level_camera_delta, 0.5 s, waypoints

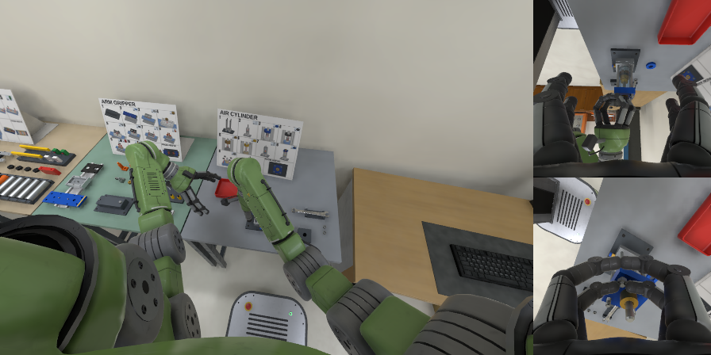R -61 683 333, 0 100 1, -37 0 93, 0, tips 18 -7 130, 18 5 130, -18 12 131, -18 -12 131. L -216 634 379, 64 76 -10, 15 0 99, 126, tips 18 74 147, 18 -74 147, -18 -74 147, -18 74 147. Base. Camera 835, 0 81 59, 100 0 0

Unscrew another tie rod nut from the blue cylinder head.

R510501490500411500501t500508495i500487491m500485491r500516491 L500500500 B500500500
